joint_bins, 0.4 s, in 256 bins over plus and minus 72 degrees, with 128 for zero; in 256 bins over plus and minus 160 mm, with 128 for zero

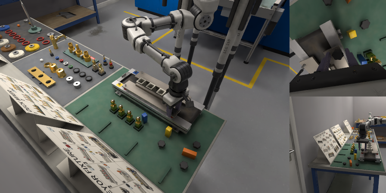R joints 42 88 -94 117 86 -88 -2, 656 127 101, 0 0 -100, 98 -21 0, 46. Torso joints 682. Base. Camera 1120 324 715, -54 -42 -73, -61 79 0

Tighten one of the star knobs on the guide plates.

128 129 127 128 129 130 46 107 129 128 128 128
